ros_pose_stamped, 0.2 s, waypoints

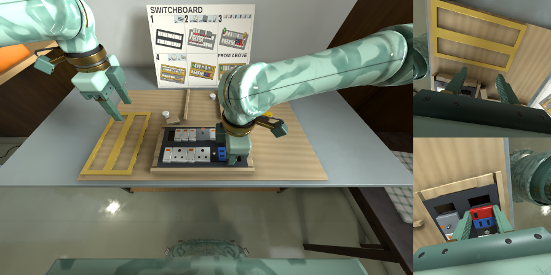R 408 -66 851, 0 -1 -100, -100 0 0, 44. L 513 241 927, 0 0 -100, 100 0 0, 60. Base. Head 0 54. Camera 214 0 1198, 58 0 -81, 0 -100 0
right_pose: {position: {x: 0.4083, y: -0.0665, z: 0.8506}, orientation: {x: 0.708, y: -0.707, z: 0.003, w: 0.002}}
right_gripper: {position: 0.0439}
left_pose: {position: {x: 0.5125, y: 0.2414, z: 0.9270}, orientation: {x: 0.707, y: 0.708, z: 0.000, w: 0.000}}
left_gripper: {position: 0.0599}
base: {forward: 0.0000, left: 0.0000, turn_left: 0.000}
head: {pan: 0.000, tilt: 0.950}

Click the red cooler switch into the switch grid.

right_pose: {position: {x: 0.4083, y: -0.0664, z: 0.8506}, orientation: {x: 0.704, y: -0.710, z: -0.002, w: 0.004}}
right_gripper: {position: 0.0579}
left_pose: {position: {x: 0.5142, y: 0.2408, z: 0.9270}, orientation: {x: 0.709, y: 0.705, z: 0.002, w: 0.000}}
